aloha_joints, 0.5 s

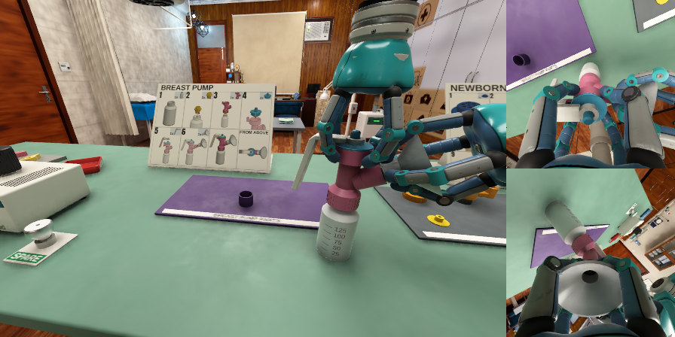R joints 50 26 -41 95 91 -61 -40, 443 41 154, -7 86 -50, -4 50 87, 22, tips 0 -19 121, 18 0 121, 0 17 121, -17 0 121. L joints 93 40 -79 99 -82 85 36, 438 90 170, 0 0 -100, 76 -65 -1, 42, tips 0 26 123, 29 0 123, 0 -29 123, -26 0 122. Torso joints 451. Base. Head 36 23. Camera 152 54 254, 75 54 -39, 58 -81 0
[1.628, 0.705, -1.375, 1.721, -1.434, 1.486, 0.629, 0.33, 0.000, 0.026, 0.123, 0.029, 0.000, 0.123, 0.000, -0.029, 0.123, -0.026, 0.000, 0.122, 0.876, 0.460, -0.709, 1.666, 1.582, -1.071, -0.697, 0.18, 0.000, -0.019, 0.121, 0.018, 0.000, 0.121, 0.000, 0.017, 0.121, -0.017, 0.000, 0.121, 0.451, 0.000, 0.000, 0.000, 0.620, 0.401]

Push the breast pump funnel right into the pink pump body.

[1.629, 0.702, -1.373, 1.720, -1.432, 1.483, 0.629, 0.21, 0.000, 0.010, 0.116, 0.004, -0.002, 0.112, 0.004, -0.004, 0.112, -0.007, -0.002, 0.115, 0.877, 0.457, -0.714, 1.667, 1.579, -1.072, -0.687, 0.26, 0.000, -0.025, 0.121, 0.024, 0.000, 0.121, 0.000, 0.022, 0.121, -0.023, 0.000, 0.121, 0.451, 0.000, 0.000, 0.000, 0.618, 0.401]
